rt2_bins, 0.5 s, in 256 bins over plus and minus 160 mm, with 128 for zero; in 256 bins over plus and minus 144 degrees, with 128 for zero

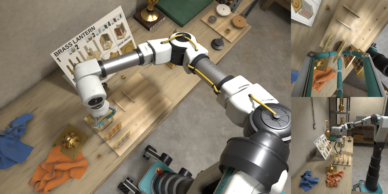R 479 -23 931, -3 0 -100, -99 12 3, 23, tips 0 -18 199, 16 9 199, -15 9 199. Base. Camera 243 101 1808, 16 -34 -93, -80 -60 9

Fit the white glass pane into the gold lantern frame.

0 128 128 114 128 128 128 221 128 128 128 128 128 128 128 128 128 128 128 128
